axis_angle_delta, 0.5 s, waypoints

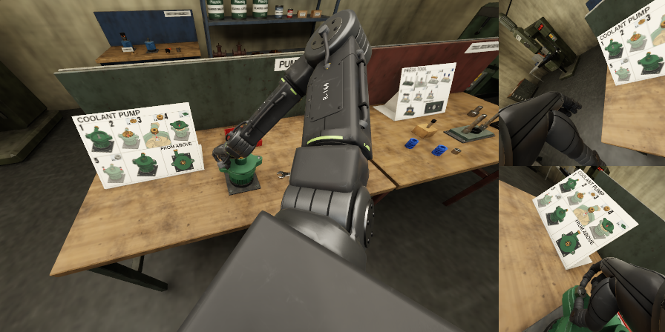R 437 -373 118, 7 -2 -100, 98 -18 7, 10, tips 13 24 90, 16 54 92, 6 38 53, -8 35 47, -18 35 42. L 559 103 305, 0 0 -100, -100 0 0, 81, tips 13 10 103, 18 -89 104, 3 -90 105, -11 -90 102, -24 -88 86. Base. Head -56 48. Camera 98 -66 598, 38 -56 -74, -83 -56 0

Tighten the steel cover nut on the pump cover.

right position: 0.1 0.0 0.8; gripper: 1.9; thumb: 0.1 -0.8 0.0; index: -0.1 0.5 -0.1; middle: 0.0 -0.2 0.9; ring: 0.0 -0.1 0.6; little: 0.1 -0.2 0.8
left position: 0.0 0.0 0.0; rotation: 0.38 0.93 0.02 0.1
base: 0.0 0.0 0.0
head: 0.1 0.0
